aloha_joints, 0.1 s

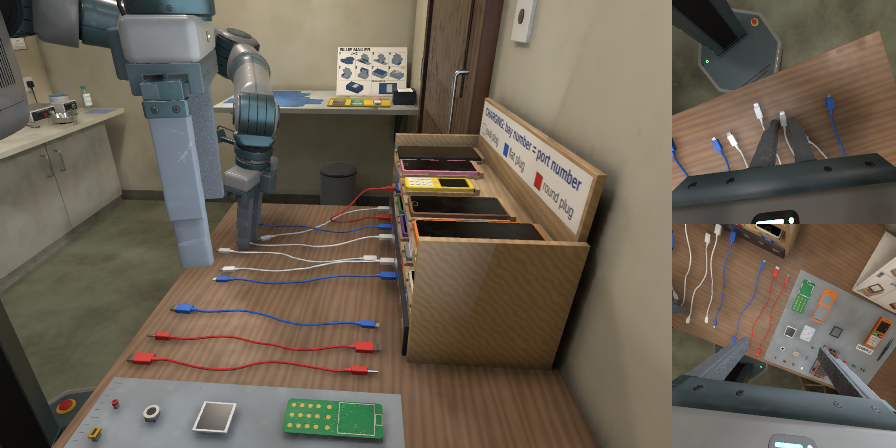R joints -37 124 32 126 -73 67 -127, 465 -355 253, 0 0 -100, 0 -100 0, 128. L joints 76 18 -101 104 82 -84 -121, 478 36 14, -15 9 -98, 47 88 0, 22. Torso joints 755. Camera 524 -717 416, 16 88 -45, 98 -18 0
[1.328, 0.318, -1.756, 1.814, 1.427, -1.471, -2.108, 0.17, -0.648, 2.164, 0.567, 2.205, -1.278, 1.169, -2.220, 1.00, 0.755]

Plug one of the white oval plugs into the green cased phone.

[1.329, 0.318, -1.756, 1.812, 1.429, -1.472, -2.110, 0.02, -0.648, 2.164, 0.567, 2.205, -1.278, 1.169, -2.220, 1.00, 0.755]
